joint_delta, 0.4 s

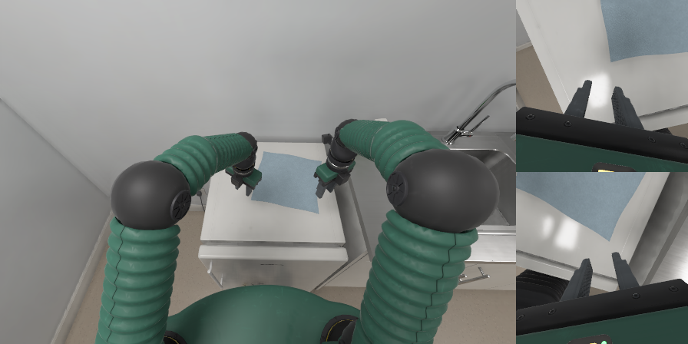R joints 6 24 -4 104 2 52 -36, 480 -259 182, -1 1 -100, 44 -90 -1, 35. L joints -20 37 5 92 -12 46 -5, 533 15 143, 13 4 -99, -60 -79 -11, 35. Torso joints 691. Camera 107 -7 819, 59 -4 -80, -7 -100 0

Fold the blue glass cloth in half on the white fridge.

R544638541347475511322500 L515601544383416467288500
